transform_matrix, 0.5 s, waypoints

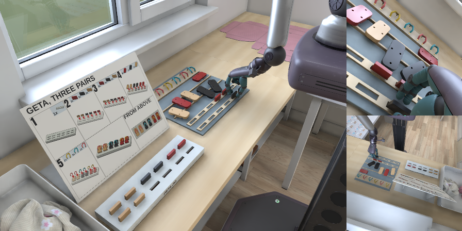R 373 -164 32, 5 0 -100, 99 -10 5, 19, tips 15 29 125, 24 64 126, 7 64 126, -10 40 66, -21 39 60. Base. Camera 58 839 703, 41 -67 -61, -85 -52 0
matrix: 0.101 0.994 0.052 0.373 0.995 -0.101 -0.002 -0.164 0.003 0.051 -0.999 0.032; gripper: 0.019; thumb: 0.015 0.029 0.125; index: 0.024 0.064 0.126; middle: 0.007 0.064 0.126; ring: -0.010 0.040 0.066; little: -0.021 0.039 0.060
base: 0.000 0.000 0.000

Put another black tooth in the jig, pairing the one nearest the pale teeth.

matrix: 0.101 0.994 0.051 0.373 0.995 -0.101 -0.002 -0.164 0.003 0.051 -0.999 0.032; gripper: 0.000; thumb: 0.015 0.037 0.125; index: 0.024 0.052 0.125; middle: 0.007 0.053 0.125; ring: -0.010 0.040 0.065
